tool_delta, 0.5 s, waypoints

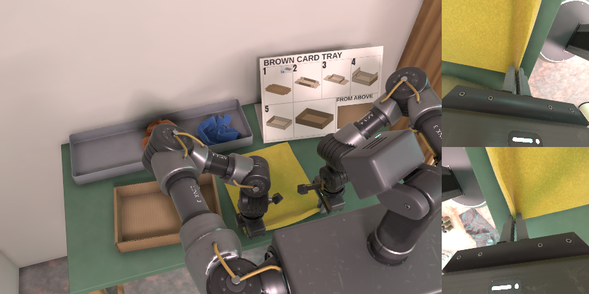R 293 1181 665, -2 100 6, -31 -6 95, 7. L 62 1182 588, -2 100 6, 28 6 -96, 6. Base. Camera 1203, -2 79 61, 100 2 0

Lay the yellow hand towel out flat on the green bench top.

R500596419509500502501 L497401419491500499502 B500500500
